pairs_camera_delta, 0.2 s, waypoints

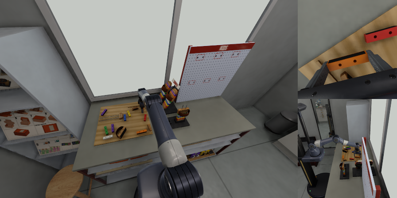R -62 100 1052, 0 73 69, -7 69 -72, 91. Base. Head -12 43. Camera 843, 0 -73 -68

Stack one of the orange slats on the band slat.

position x=+0 y=-20 z=-18 rotation rx=-0.2 ry=+0.0 rz=+0.0 grip=-11 | base forward=+0 left=+0 turn_left=+0.0
